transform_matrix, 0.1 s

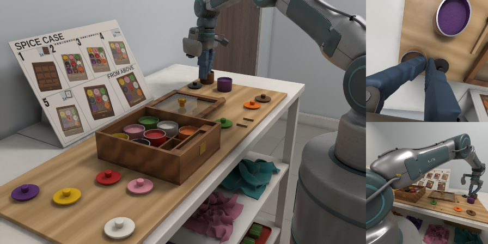R 724 -240 849, -2 7 -100, -22 97 7, 5. Base. Camera -175 806 1270, 63 -66 -41, -72 -69 0
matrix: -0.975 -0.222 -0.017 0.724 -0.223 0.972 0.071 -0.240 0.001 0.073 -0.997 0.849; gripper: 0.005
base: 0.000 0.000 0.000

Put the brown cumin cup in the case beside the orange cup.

matrix: -0.974 -0.227 -0.016 0.716 -0.227 0.972 0.062 -0.227 0.001 0.064 -0.998 0.883; gripper: 0.000
